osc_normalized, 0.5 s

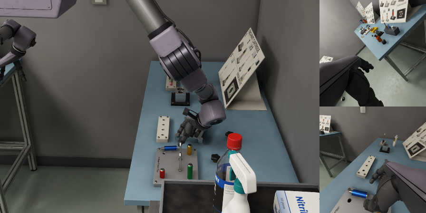R 216 -418 66, -9 49 -87, 99 8 -6, 27, tips 15 17 125, 23 74 126, 5 43 74, -11 40 66, -27 38 60. L 473 366 156, -9 -3 -100, -1 -100 3, 96, tips 15 12 123, 26 -105 124, 5 -106 125, -16 -106 122, -40 -102 103. Base. Camera -1053 -513 898, 87 12 -48, 13 -99 0

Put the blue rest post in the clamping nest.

[-0.016, 0.112, -0.200, 0.001, 0.000, 0.014, 0.74, 0.001, 0.044, 0.000, -0.007, -0.057, 0.001, 0.000, 0.000, 0.000, 0.000, 0.000, 0.000, 0.000, 0.000, 0.000, 0.000, 0.000, 0.000, 0.000, 0.000, 0.000, -1.00, 0.000, 0.000, 0.000, 0.000, 0.000, 0.000, 0.000, 0.000, 0.000, 0.000, 0.000, 0.000, 0.000, 0.000, 0.000, 0.000, 0.000, 0.000]
